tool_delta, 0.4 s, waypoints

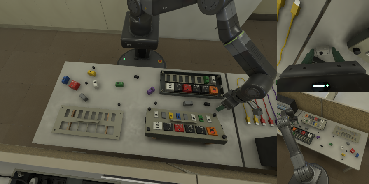R 443 683 227, 0 100 0, -84 0 -54, 61. Base. Camera 1430, -2 91 42, 100 2 0

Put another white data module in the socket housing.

R500500501500500500471 B500500500
